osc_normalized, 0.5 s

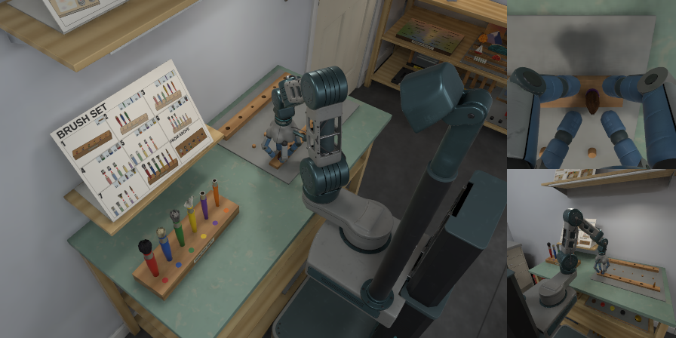R 469 -141 54, 0 0 -100, 71 71 1, 40, tips 0 -30 158, 29 0 157, 0 29 157, -29 0 157. Base. Camera -86 751 1184, 39 -52 -76, -80 -60 0

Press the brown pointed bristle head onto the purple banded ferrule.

[-0.003, -0.006, -0.042, 0.000, 0.000, 0.000, 0.53, 0.000, 0.019, -0.001, -0.015, 0.000, -0.001, 0.000, -0.017, 0.000, 0.020, 0.000, -0.001, 0.000, 0.000, 0.000]
